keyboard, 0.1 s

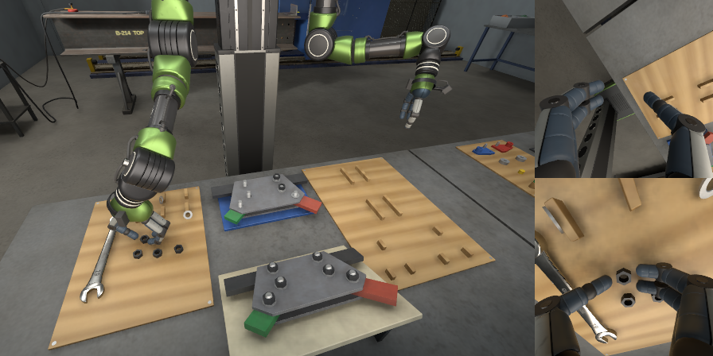R -289 532 393, 0 100 0, 100 0 -6, 29, tips 0 -23 129, 12 23 131, -12 23 131. L 491 373 791, 0 100 1, -31 0 -95, 55, tips 0 37 146, 12 -35 146, -12 -36 146. Base. Camera 537, 2 63 77, 100 -4 0

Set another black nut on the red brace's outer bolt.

R> x1
